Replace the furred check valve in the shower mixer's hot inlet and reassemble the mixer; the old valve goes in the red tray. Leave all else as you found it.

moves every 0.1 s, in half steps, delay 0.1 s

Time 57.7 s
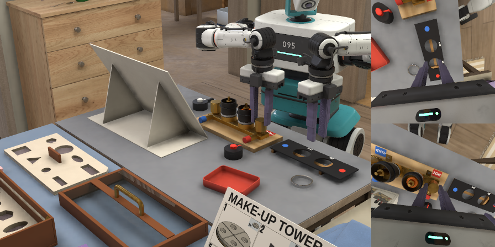C524 R554682650499600499589500454035e518630714 L588677608500600500583500556034e658617633

R502502502502390500500 L500500500
R500502502502398500514
R502502502502436500506
R502502502500478500500
R502502502500496500500
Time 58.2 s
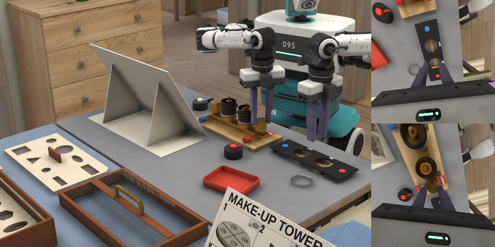C524 R554682650500600499597500523049e518632714 L588677608500600500583500556034e658617633

hold
hold
hold
hold
R498500500500546500500e500490502
R498500500500592500500
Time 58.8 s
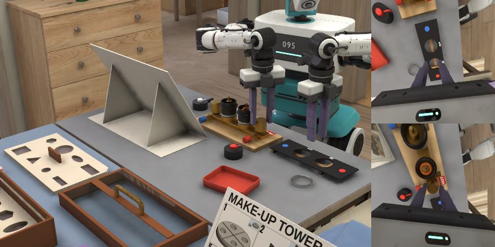C524 R554682650500600499597500523041e518632714 L588677609500600500583500556034e658617633

R498500500500608500500
R500500500500608500500e500494502
R500500500500608500500
R500500500500608500500
R500500500500608500500e502492500
